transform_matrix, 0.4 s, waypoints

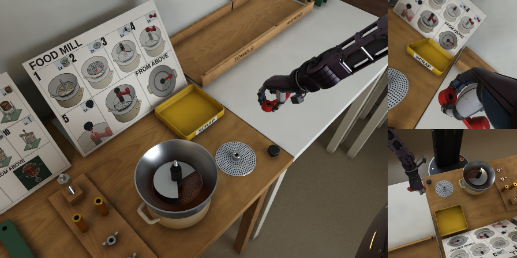R 420 -380 120, 2 9 -100, 99 -11 1, 20, tips 13 23 104, 20 58 105, 6 54 105, -9 36 47, -18 36 42. Base. Camera 189 223 804, 39 -47 -79, -77 -64 0
matrix: 0.106 0.994 0.023 0.420 0.990 -0.107 0.087 -0.380 0.089 0.014 -0.996 0.120; gripper: 0.020; thumb: 0.013 0.023 0.104; index: 0.020 0.058 0.105; middle: 0.006 0.054 0.105; ring: -0.009 0.036 0.047; little: -0.018 0.036 0.042
base: 0.000 0.000 0.000

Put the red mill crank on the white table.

matrix: 0.107 0.994 0.025 0.421 0.990 -0.109 0.086 -0.410 0.089 0.015 -0.996 0.069; gripper: 0.005; thumb: 0.015 0.044 0.097; index: 0.018 0.043 0.101; middle: 0.005 0.047 0.102; little: -0.018 0.035 0.043
